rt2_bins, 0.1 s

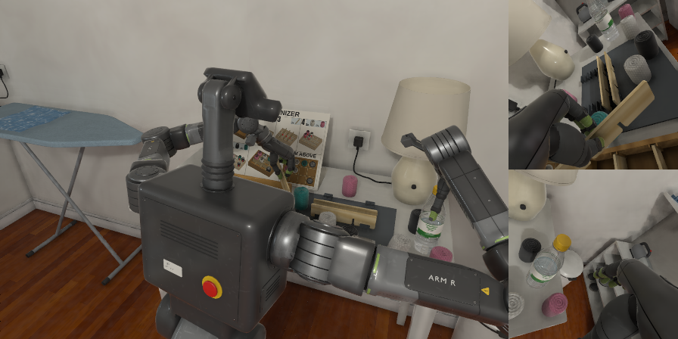R 410 -415 233, 0 0 -100, 86 -50 -1, 96, tips 15 -12 123, 21 106 124, 4 106 125, -13 107 122, -28 104 102. L 504 83 142, 1 -4 -100, -41 91 -4, 0, tips 16 -39 124, 17 -54 125, 6 -51 125, -10 -43 55, -22 -42 51. Camera -417 -391 738, 74 47 -48, 52 -85 -4

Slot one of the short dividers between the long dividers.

0 128 128 128 128 128 128 0 128 128 128 128 128 128 128 128 128 128 128 128 128 128 128 125 135 127 128 128 118 254 127 128 128 128 129 127 128 128 128 128 128 128 128 128 128
